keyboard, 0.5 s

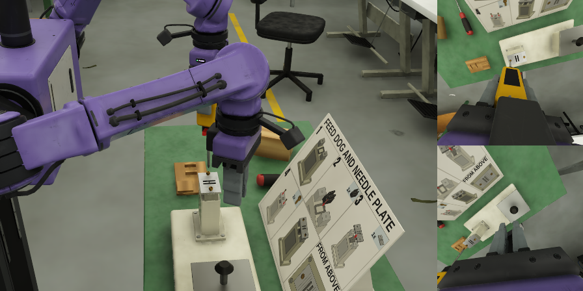R 38 492 667, 0 100 0, -35 0 -94, 15. L -9 463 934, 1 100 0, -32 0 -95, 46. Base. Camera 812, 1 52 86, 100 -2 0

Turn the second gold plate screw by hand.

L> f2 x10
